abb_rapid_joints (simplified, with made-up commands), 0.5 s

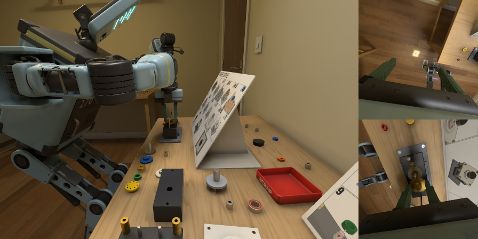R joints 121 25 -85 103 -91 95 -12, 486 -72 84, 0 0 -100, 100 0 0, 34. L joints 136 66 -74 109 105 -114 47, 448 363 248, 0 0 -100, 0 -100 0, 110. Torso joints 307. Base. Camera 570 -757 297, -6 95 -30, 100 5 -5
T_ROB_R: MoveAbsJ [120.7,25.1,-84.7,103.4,-91.5,94.6,-12.0], v10, fine, tool0;
T_ROB_R: g_MoveTo 34.0;
T_ROB_L: MoveAbsJ [136.0,66.1,-73.9,108.8,104.8,-114.0,46.6], v10, fine, tool0;
T_ROB_L: g_MoveTo 110.0;
Set_torso [307.0];
Set_base [0.0,0.0,0.0];

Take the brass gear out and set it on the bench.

T_ROB_R: MoveAbsJ [120.6,25.1,-84.7,103.5,-91.5,94.5,-11.9], v10, fine, tool0;
T_ROB_R: g_MoveTo 21.9;
